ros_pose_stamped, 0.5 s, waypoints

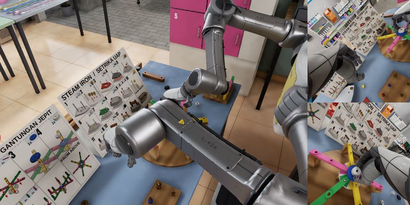R 502 204 118, 0 0 -100, 100 -8 0, 22, tips 15 28 134, 26 67 135, 7 65 134, -11 46 60. L 483 533 244, 0 0 -100, -92 40 0, 32, tips 15 -27 134, 25 -75 135, 7 -75 135, -11 -44 71. Base. Camera 205 849 804, 38 -65 -66, -87 -48 -2
right_pose: {position: {x: 0.5017, y: 0.2040, z: 0.1180}, orientation: {x: 0.733, y: 0.680, z: 0.000, w: 0.001}}
right_gripper: {position: 0.0216}
right_thumb: {thumb_x: 0.0149, thumb_y: 0.0281, thumb_z: 0.1340}
right_index: {index_x: 0.0256, index_y: 0.0670, index_z: 0.1349}
right_middle: {middle_x: 0.0070, middle_y: 0.0647, middle_z: 0.1339}
right_ring: {ring_x: -0.0107, ring_y: 0.0462, ring_z: 0.0601}
left_pose: {position: {x: 0.4831, y: 0.5326, z: 0.2442}, orientation: {x: -0.548, y: 0.837, z: -0.001, w: 0.001}}
left_gripper: {position: 0.0322}
left_thumb: {thumb_x: 0.0146, thumb_y: -0.0265, thumb_z: 0.1342}
left_index: {index_x: 0.0253, index_y: -0.0748, index_z: 0.1351}
left_middle: {middle_x: 0.0067, middle_y: -0.0752, middle_z: 0.1354}
left_ring: {ring_x: -0.0108, ring_y: -0.0436, ring_z: 0.0714}
base: {forward: 0.0000, left: 0.0000, turn_left: 0.000}

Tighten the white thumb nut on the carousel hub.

right_pose: {position: {x: 0.5031, y: 0.2052, z: 0.1177}, orientation: {x: 0.802, y: 0.598, z: -0.001, w: 0.001}}
right_gripper: {position: 0.0063}
right_thumb: {thumb_x: 0.0149, thumb_y: 0.0511, thumb_z: 0.1270}
right_index: {index_x: 0.0239, index_y: 0.0575, index_z: 0.1319}
right_middle: {middle_x: 0.0060, middle_y: 0.0587, middle_z: 0.1319}
right_ring: {ring_x: -0.0106, ring_y: 0.0454, ring_z: 0.0608}
left_pose: {position: {x: 0.4833, y: 0.5331, z: 0.2438}, orientation: {x: -0.548, y: 0.837, z: -0.001, w: 0.001}}
left_gripper: {position: 0.0321}
left_thumb: {thumb_x: 0.0144, thumb_y: -0.0258, thumb_z: 0.1342}
left_index: {index_x: 0.0253, index_y: -0.0740, index_z: 0.1351}
left_middle: {middle_x: 0.0067, middle_y: -0.0756, middle_z: 0.1354}
left_ring: {ring_x: -0.0108, ring_y: -0.0436, ring_z: 0.0715}
